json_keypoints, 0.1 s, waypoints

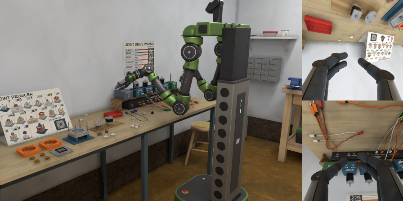R 515 -295 1036, 50 3 -87, -8 100 -1, 25, tips 0 -21 145, 12 20 146, -12 21 146. L 494 494 1091, 69 40 -60, -33 91 23, 24, tips 0 21 145, 12 -20 147, -12 -20 146. Base. Camera -916 1692 1443, 66 -72 -24, -74 -68 0
{"right": {"points": [455.8, -299.0, 1140.4, 517.1, -317.4, 1036.5, 513.7, -272.9, 1036.2], "thumb": [0.0, -21.2, 145.3], "index": [11.5, 20.4, 146.5], "middle": [-11.5, 20.5, 146.3]}, "left": {"points": [411.2, 445.2, 1162.7, 486.8, 513.9, 1096.0, 501.6, 473.5, 1085.7], "thumb": [0.0, 21.2, 145.3], "index": [11.5, -20.2, 146.5], "middle": [-11.5, -20.1, 146.4]}, "base": [0.0, 0.0, 0.000]}

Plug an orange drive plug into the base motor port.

{"right": {"points": [454.8, -299.9, 1140.5, 516.2, -318.5, 1036.7, 512.8, -273.5, 1036.4], "thumb": [0.0, -21.0, 145.3], "index": [11.5, 20.3, 146.5], "middle": [-11.5, 20.2, 146.2]}, "left": {"points": [410.8, 443.8, 1163.9, 485.8, 513.2, 1097.0, 500.8, 472.3, 1086.5], "thumb": [0.0, 21.8, 145.8], "index": [11.5, -20.8, 146.9], "middle": [-11.5, -20.8, 146.7]}, "base": [0.2, -91.3, 0.001]}
